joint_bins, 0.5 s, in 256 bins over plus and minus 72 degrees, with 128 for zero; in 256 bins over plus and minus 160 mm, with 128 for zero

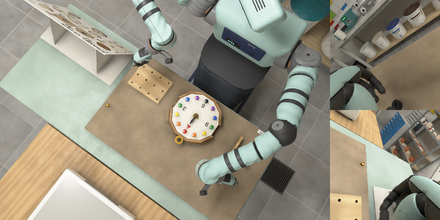R joints 128 95 -108 144 -142 108 -101, 403 -299 144, 0 0 -100, 76 -65 0, 0, tips 12 34 90, 16 41 91, 5 38 53. L joints 111 36 -120 60 -111 118 -68, 590 249 33, 0 1 -100, 43 -90 -1, 15, tips 14 -20 90, 14 -59 92, 6 -36 62. Torso joints 195. Base. Camera 753 43 1289, -21 -13 -97, -57 82 1

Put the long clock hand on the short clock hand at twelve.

129 128 128 128 128 128 127 1 128 128 128 128 128 128 128 128 128 135 145 130 168 108 97 114 49 128 128 128 128 128 128 128 128 128 127 128 128 128
